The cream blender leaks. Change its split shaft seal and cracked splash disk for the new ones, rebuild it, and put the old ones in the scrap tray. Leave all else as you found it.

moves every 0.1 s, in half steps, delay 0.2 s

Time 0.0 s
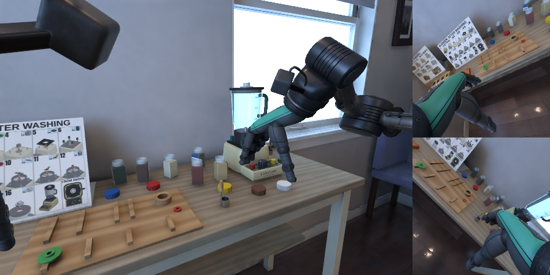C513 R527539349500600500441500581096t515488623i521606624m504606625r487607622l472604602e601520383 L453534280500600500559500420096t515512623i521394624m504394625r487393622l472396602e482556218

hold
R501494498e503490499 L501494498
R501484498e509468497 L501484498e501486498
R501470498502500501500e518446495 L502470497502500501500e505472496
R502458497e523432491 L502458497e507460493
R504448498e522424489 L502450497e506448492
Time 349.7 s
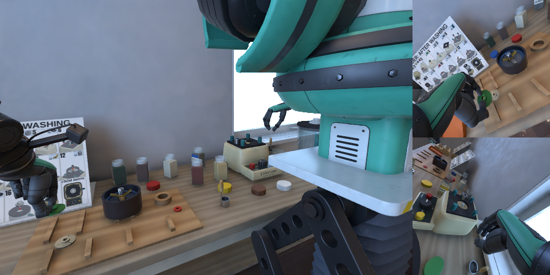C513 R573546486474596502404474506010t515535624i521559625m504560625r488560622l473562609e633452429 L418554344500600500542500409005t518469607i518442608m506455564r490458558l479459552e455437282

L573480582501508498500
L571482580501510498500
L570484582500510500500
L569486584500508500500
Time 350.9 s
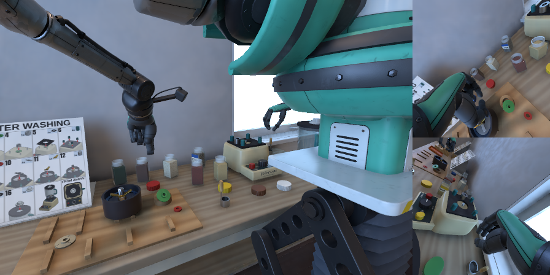C513 R573546486474596502404474506010t515535624i521559625m504560625r488560622l473562609e633452429 L459544394500600499526499403000t517467605i519447606m507456564r490458557l479459552e440470295

L444508444500494500500t500496501
Lt500496500i500501500
Lt500495500
Lt500495500
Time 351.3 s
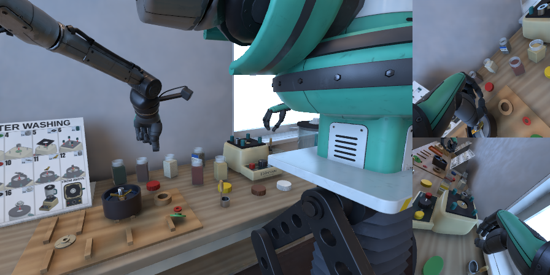C513 R573546486474596502404474506010t515535624i521559625m504560625r488560622l473562609e633452429 L458544393500600499526499403000t517462607i519448608m507457574r490460566l478461559e441466292

Lt500500499
Lt501497498i501504498m500500499r500500498l500500499
L499500497t501496497i501505497m500500497r500500497l501500497
L502502494t500498499i500502499r500500498l501500498
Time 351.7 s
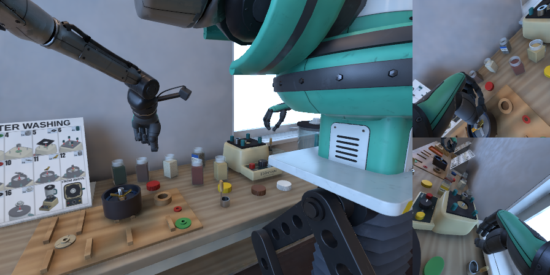C513 R573546486474596502404474506010t515535624i521559625m504560625r488560622l473562609e633452429 L458544393500600499526499403000t517460607i519448608m507457574r490460566l478461559e441466292

L506508492500504500500t499508503i498490501m499500500r501500500l501500500
L512516486500508500500t498518502i497477500m500500502r500500502l500500502
L519528479500512500500t498521501i497476500m500500502
L525538471500516500500t499516499i498484499m500500502
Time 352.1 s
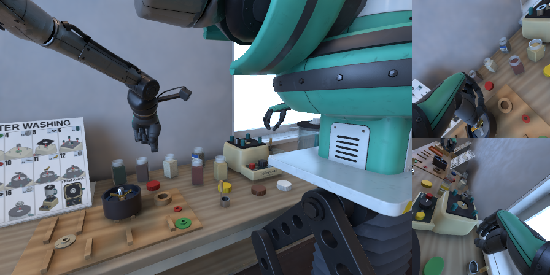C513 R573546486474596502404474506010t515535624i521559625m504560625r488560622l473562609e633452429 L458545391500600499524499403000t517464608i518443608m506457572r490460564l479461558e441466292

L531546466500520500500r500500501l500500501
L533550462500522500500
L533550462501522498500
L532550461501522498500
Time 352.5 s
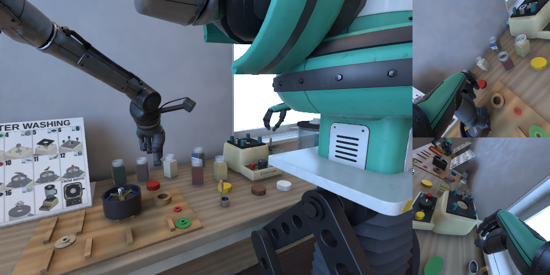C513 R573546486474596502404474506010t515535624i521559625m504560625r488560622l473562609e633452429 L464553385500600499513499401029t515483608i516422607m506457574r490460566l479461559e442465291

L530552460500524500500
L531552458500520500500
L532548457
L532546457
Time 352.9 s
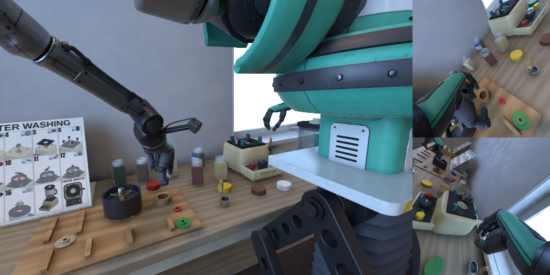C513 R573546486474596502404474506010t515535624i521559625m504560625r488560622l473562609e633452429 L470564378500600499496499400029t515484607i516422607m506457574r490460566l479461560e442465290

L531546458
L528544463
L522536469
L514530476
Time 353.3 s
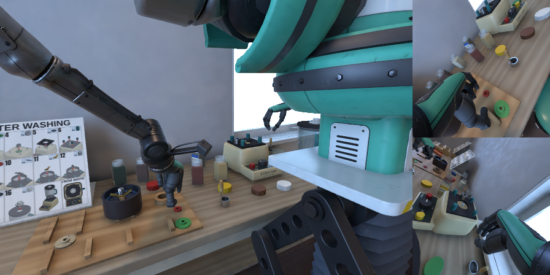C513 R573546486474596502404474506010t515535624i521559625m504560625r488560622l473562609e633452429 L477573369500600500494500400029t515484607i516422607m506457574r490460566l479461560e441469291

L510524482
L505518489
L501514496
L498510499
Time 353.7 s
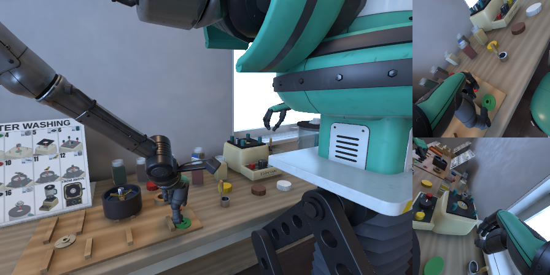C513 R573546486474596502404474506010t515535624i521559625m504560625r488560622l473562609e633452429 L480579365500600500494500400029t515484607i516422607m506457574r490460566l479461560e441472291

L498506499
hold
hold
L500500500
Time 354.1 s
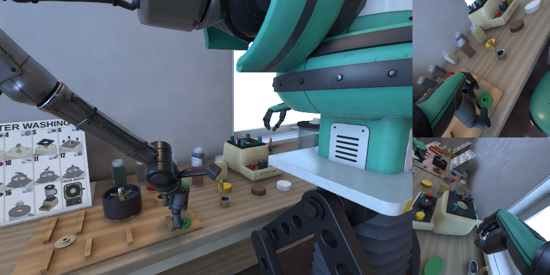C513 R573546486474596502404474506010t515535624i521559625m504560625r488560622l473562609e633452429 L479581364500600500494500400029t515484607i516422607m506457574r490460566l479461560e441473292

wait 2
L500500500
L500502500
L500504500
L500506500
L500508500
L500510500
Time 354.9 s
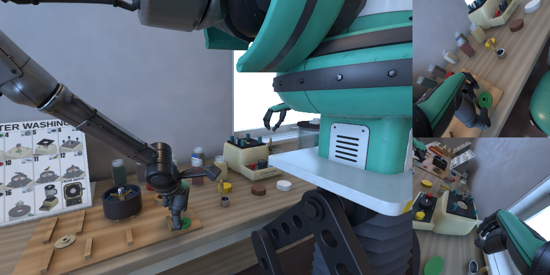C513 R573546486474596502404474506010t515535624i521559625m504560625r488560622l473562609e633452429 L479582364500600500494500400029t515484607i516422607m506457574r490460566l479461560e441474292

L500510500
L498508499
L498506499
L500506500
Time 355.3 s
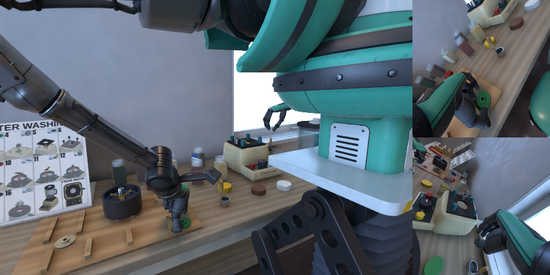C513 R573546486474596502404474506010t515535624i521559625m504560625r488560622l473562609e633452429 L479584364500600500494500400029t515484607i516422607m506457574r490460566l479461560e441475293

hold
L500504500
hold
L500504500
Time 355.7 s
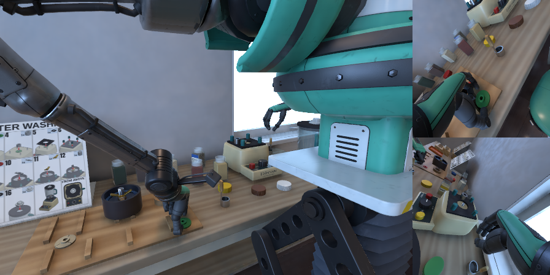C513 R573546486474596502404474506010t515535624i521559625m504560625r488560622l473562609e633452429 L479585364500600500494500400029t515484607i516422607m506457574r490460566l479461560e441476293

hold
L500502500
L500500500
Lt501501500
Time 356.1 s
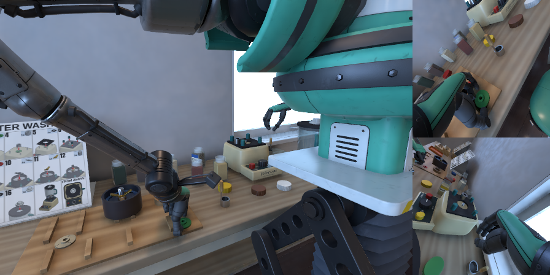C513 R573546486474596502404474506010t515535624i521559625m504560625r488560622l473562609e633452429 L479585364500600500494500400030t516484607i516422607m506457574r490460566l479461560e441476293

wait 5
Lt500500499
hold
L500502500
Lt500501500
L500502500t500501500
hold
hold
hold
hold
Lt500496500i500504501
Lt501495500
Li501505500
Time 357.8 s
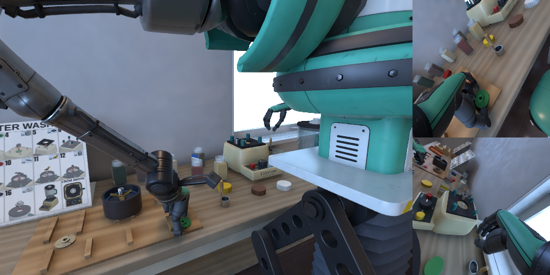C513 R573546486474596502404474506010t515535624i521559625m504560625r488560622l473562609e633452429 L479586364500600500494500400029t516484607i516423607m506457574r490460566l479461560e441476293

Lt501496500i501505500
Li501505500
Li500505501
Lt499501500i500501500m500500499
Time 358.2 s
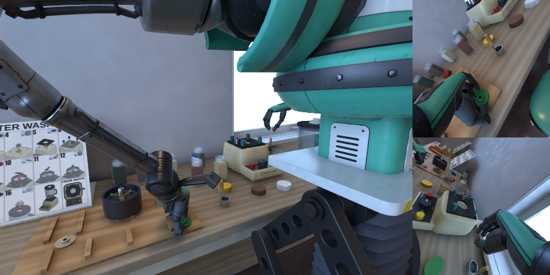C513 R573546486474596502404474506010t515535624i521559625m504560625r488560622l473562609e633452429 L479586364500600500494500400021t517478607i517428607m506457574r490460566l479461560e441476293

Lt499499499i500503499m500500497r500500497l500500498
Ll501500497
Lt501495499i501504499m500500497r500500497
Lm500500497r500500497l501499497
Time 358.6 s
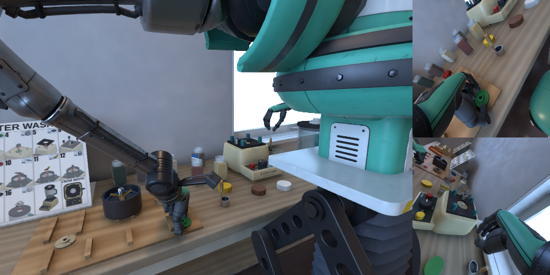C513 R573546486474596502404474506010t515535624i521559625m504560625r488560622l473562609e633452429 L479586364500600500494500400021t516479607i517429607m506457572r490460564l479461558e441477293

L500500500m500500497r500500497
L500498500t500496499i500505499m500500497r500500497l500500498
L500496500m500500497r500500497l500500498
L500492500
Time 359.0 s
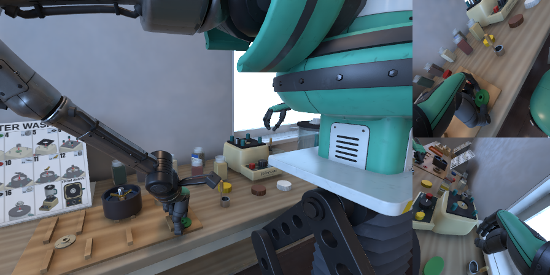C513 R573546486474596502404474506010t515535624i521559625m504560625r488560622l473562609e633452429 L479586364500600500494500400021t517478607i517429608m506457568r490460560l479460555e441476293

L501488498m500499498r500499498l500499499
L500484500
L499484502
L499486502m500500499r500498499l500499499
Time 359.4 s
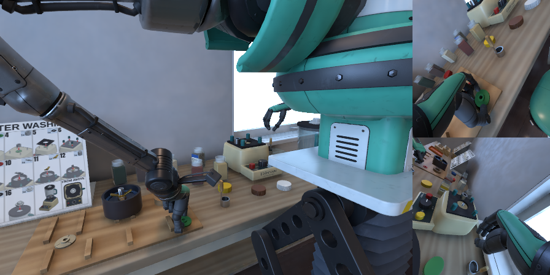C513 R573546486474596502404474506010t515535624i521559625m504560625r488560622l473562609e633452429 L479583364500600500494500400021t517478607i517429608m506456565r490459558l479460553e441475292

L500490500
hold
hold
hold
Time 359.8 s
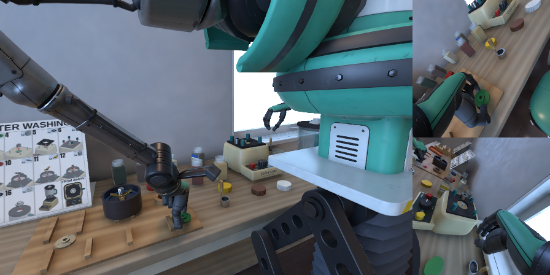C513 R573546486474596502404474506010t515535624i521559625m504560625r488560622l473562609e633452429 L479581364500600500494500400021t517478607i517429608m506456565r490457557l478459552e441473292

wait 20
L500496500
L499492502
L497482505
L497474508
L495466514
L494460520
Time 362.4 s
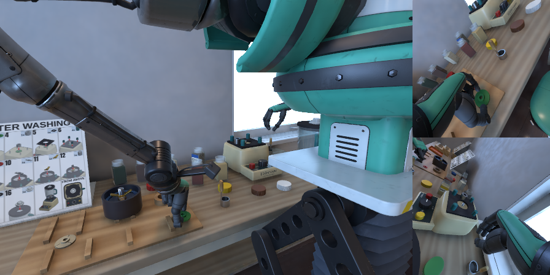C513 R573546486474596502404474506010t515535624i521559625m504560625r488560622l473562609e633452429 L479579365500600500494500400021t517478607i517429608m506456565r490457557l478459552e441471291

L492454533
L493450542
L495448550
L495444553
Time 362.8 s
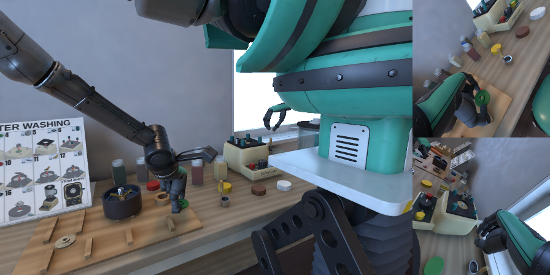C513 R573546486474596502404474506010t515535624i521559625m504560625r488560622l473562609e633452429 L477571370500600500494500400021t517478607i517429608m506456565r490457557l478459552e442467291

L500446556
L508448559
L518454561
L526460561500498500500
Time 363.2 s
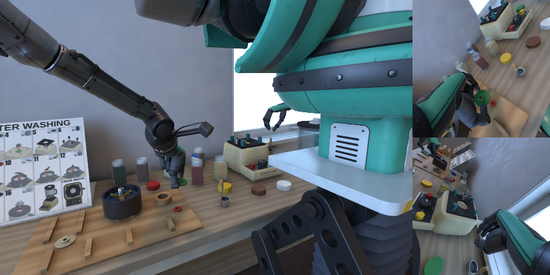C513 R573546486474596502404474506010t515535624i521559625m504560625r488560622l473562609e633452429 L477560381500600500494500400021t517478607i517429608m506456565r490457557l478459552e441469293

L536468561
L543472561502496501500
L548476560
L550480558502496501500
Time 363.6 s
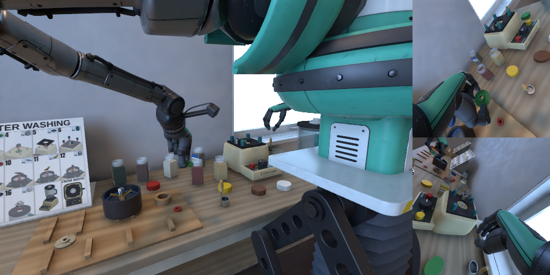C513 R573546486474596502404474506010t515535624i521559625m504560625r488560622l473562609e633452429 L483553393500600499495499400021t517478607i517429608m506456565r490457557l478459552e439481301

L550482558500496500500
L550480558e513560580
L548480560500498500500
L548482560502496501500
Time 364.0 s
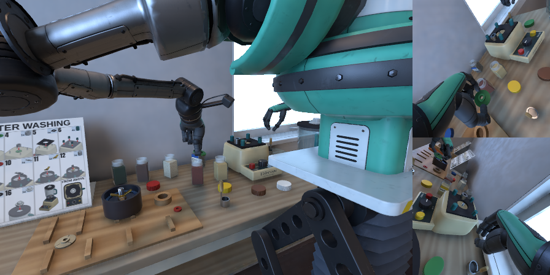C513 R573546486474596502404474506010t515535624i521559625m504560625r488560622l473562609e633452429 L492548406500600500498500400021t517478607i517429608m506456565r490457557l478459552e440495315

L550484561
L550486561
L548490560500498500500
L548492560500496500500
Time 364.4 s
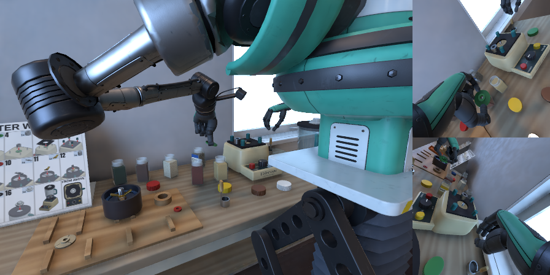C513 R573546486474597502404474506010t515535624i521559625m504560625r488560622l473562609e633452429 L502545418500600500500500400021t517478607i517430608m506456565r490457557l478459552e446505332

L548492560
L547494562503496499500
L546496561503496499500e543508568
L548498557e545502565
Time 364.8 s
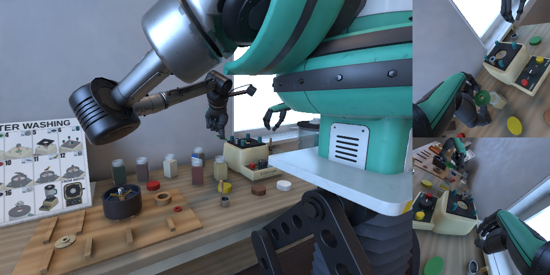C513 R573546486474596502404474506010t515535624i521559625m504560625r488560622l473562609e633452429 L512543430500600499502499400021t517478607i517430608m506456565r490457557l478459552e454510347

L548498557500498500500
L547498559500496500500
L546500561
L547500559
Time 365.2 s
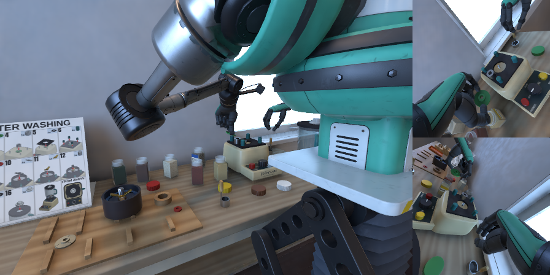C513 R573546486474596502404474506010t515535624i521559625m504560625r488560622l473562609e633452429 L521543443500600499504499400021t517478607i517430608m506456565r490457557l478459552e464510360

L548498560503498499500
L548500560503496499500
L546508556
L540518552502496501500
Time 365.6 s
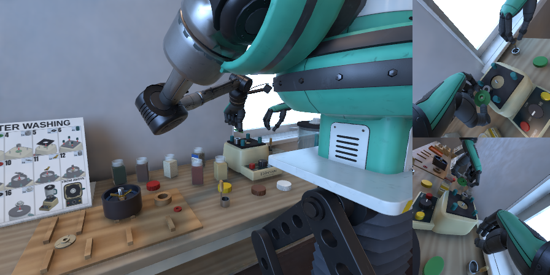C513 R573546486474596502404474506010t515535624i521559625m504560625r488560622l473562609e633452429 L531543455500600499506499400021t517478607i517430608m506456565r490457557l478459552e476509371

L527530535
L514534522
L503534509
L499526504e501502498
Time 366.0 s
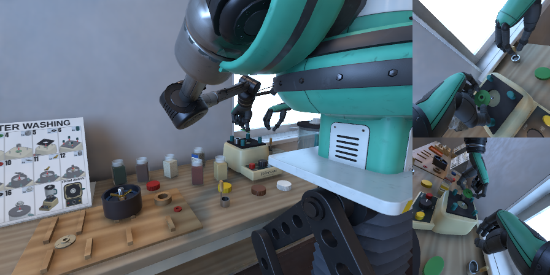C513 R573546486474596502404474506010t515535624i521559625m504560625r488560622l473562609e633452429 L538548464499600499508499400021t517478607i517430608m506456565r490457557l478459552e485509376

L500520500501500498500
L499514502
L499512502
L500510500
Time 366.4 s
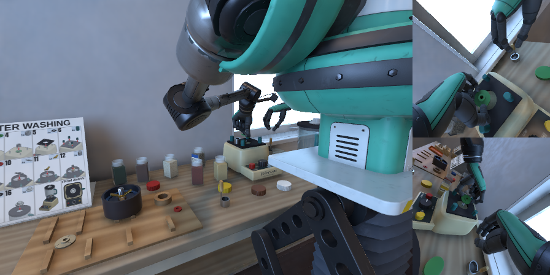C513 R573546486474596502404474506010t515535624i521559625m504560625r488560622l473562609e633452429 L538553465500600500508500400021t517478607i517430608m506456565r490457557l478459552e485510375

L502506501
L502504501
hold
hold
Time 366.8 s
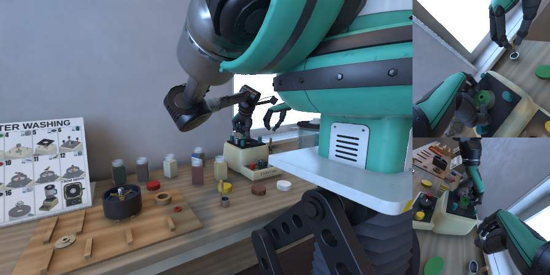C513 R573546486474596502404474506010t515535624i521559625m504560625r488560622l473562609e633452429 L538555466500600500508500400021t517478607i517430608m506456565r490457557l478459552e485510375

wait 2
L500500500
L500502500
L502504501
L502504501
L502504501
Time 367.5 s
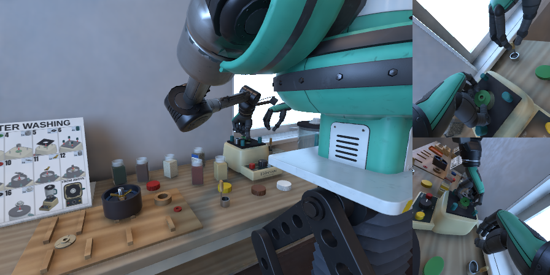C513 R573546486474596502404474506010t515535624i521559625m504560625r488560622l473562609e633452429 L539555466500600500508500400021t517478607i517430608m506456565r490457557l478459552e486510375

hold
L500504500
L500504500
L500504500
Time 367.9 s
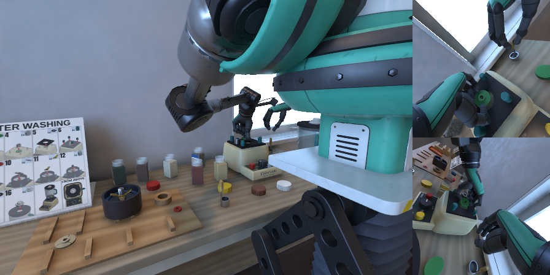C513 R573546486474596502404474506010t515535624i521559625m504560625r488560622l473562609e633452429 L539556466500600500508500400021t517478607i517430608m506456565r490457557l478459552e486510375

L500504500
L500504500
L500504500
L500504500t500497500i501505498
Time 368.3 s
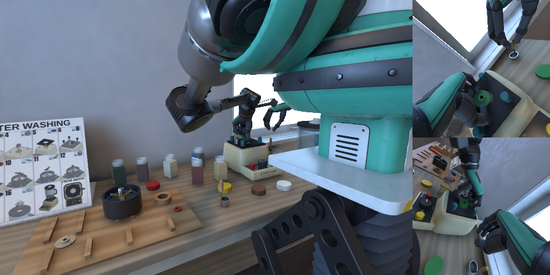C513 R573546486474596502404474506010t515535624i521559625m504560625r488560622l473562609e633452429 L539557466500600500508500400021t517478607i517430608m506456565r490457557l478459552e486511375

L500500500
hold
hold
hold
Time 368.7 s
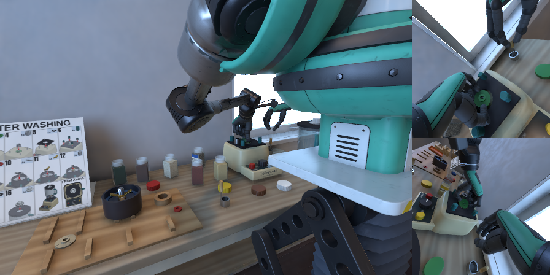C513 R573546486474596502404474506010t515535624i521559625m504560625r488560622l473562609e633452429 L539557466500600500508500400021t517479608i517430607m506456565r490457557l478459552e486511375

hold
hold
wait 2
L498500499
hold
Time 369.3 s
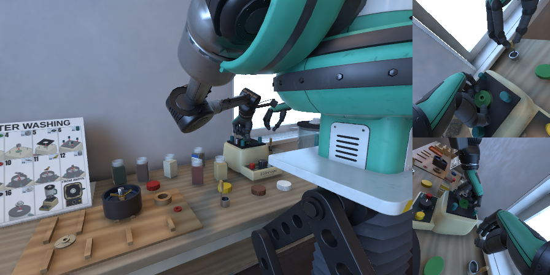C513 R573546486474596502404474506010t515535624i521559625m504560625r488560622l473562609e633452429 L539557466500600500508500400021t517479608i517431607m506456565r490457557l478459552e486511375

L497500498
hold
L497500501
hold
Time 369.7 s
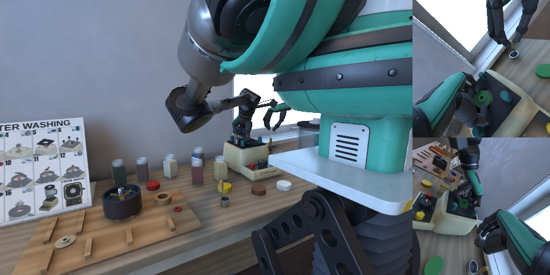C513 R573546486474596502404474506010t515535624i521559625m504560625r488560622l473562609e633452429 L538557466500600500508500400021t517479608i517431607m506456565r490457557l478459552e486511375

L498502499
hold
L498502499t500496498
L500502500
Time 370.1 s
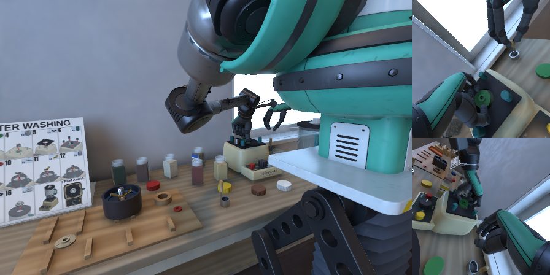C513 R573546486474596502404474506010t515535624i521559625m504560625r488560622l473562609e633452429 L538558466500600500508500400021t517479608i517431607m506456565r490457557l478459552e486511375

L500504500
hold
L500502500
L500502500
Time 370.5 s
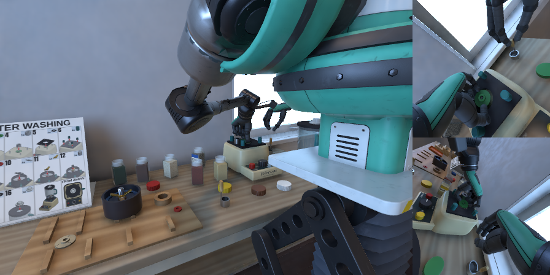C513 R573546486474596502404474506010t515535624i521559625m504560625r488560622l473562609e633452429 L538558466500600500508500400021t517479607i517430607m506456565r490457557l478459552e486511375

L500502500
L500502500
L500502500
L501504498
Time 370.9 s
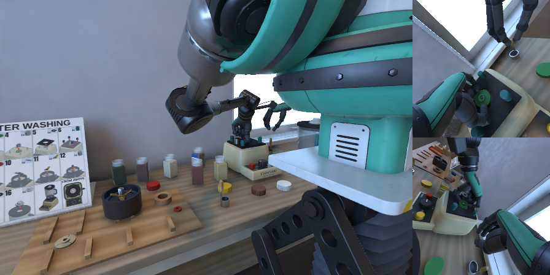C513 R573546486474596502404474506010t515535624i521559625m504560625r488560622l473562609e633452429 L538559466500600500508500400021t517479607i517430607m506456565r490457557l478459552e486511375

hold
hold
L500502500
hold
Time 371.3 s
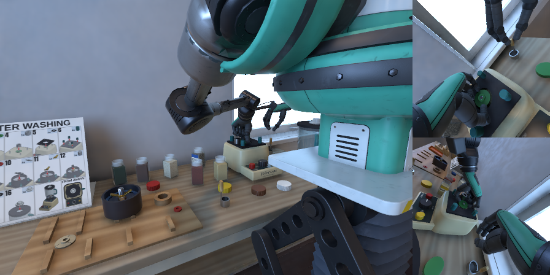C513 R573546486474596502404474506010t515535624i521559625m504560625r488560622l473562609e633452429 L538559466500600500508500400021t517478607i517430607m506456565r490457557l478459552e486512375

L500500500
hold
hold
hold
hold
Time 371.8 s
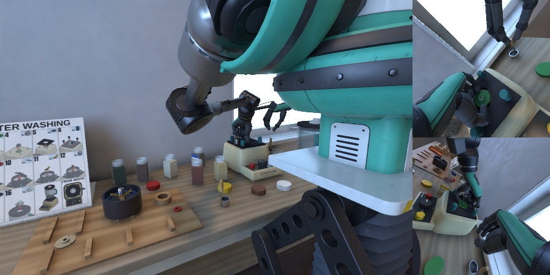C513 R573546486474596502404474506010t515535624i521559625m504560625r488560622l473562609e633452429 L538559466500600500508500400021t517478607i517430607m506456565r490457557l478459552e486512375

hold
Lt500497499i501504499
Lt500499500i500502500
L503498499t500501500i500499500
hold
Lt500502500i500498500
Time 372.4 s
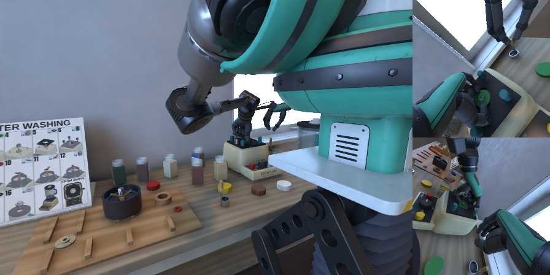C513 R573546486474596502404474506010t515535624i521559625m504560625r488560622l473562609e633452429 L538559466500600500508500400021t517478607i517430608m506456565r490457557l478459552e486512375

Lt499503500i499496500m500501503r500501502l500501502
Lm500500506r500502504l501502503
L498500499t500501499m500500506r500503504l500502505
Lm500500506r500502504l500501504
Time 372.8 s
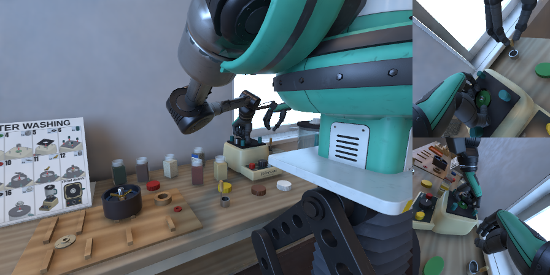C513 R573546486474596502404474506010t515535624i521559625m504560625r488560622l473562609e633452429 L539559466500600500508500400025t516481607i517427608m506456566r490458558l478459553e487512375

Lr500501503l500500503
hold
Lr500500502l500500502
hold
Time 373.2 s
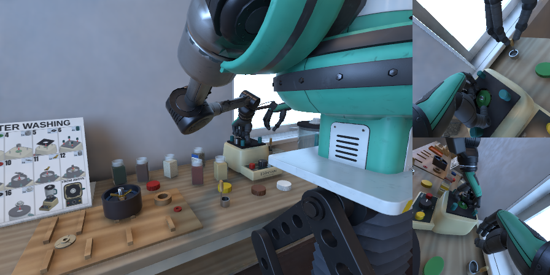C513 R573546486474596502404474506010t515535624i521559625m504560625r488560622l473562609e633452429 L538559466500600500508500400026t517482606i516426607m506456574r490461564l478461559e486512375

Lr500499501
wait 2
L500498500
L500496500
L500492500r500500501
L500488500
L499484502
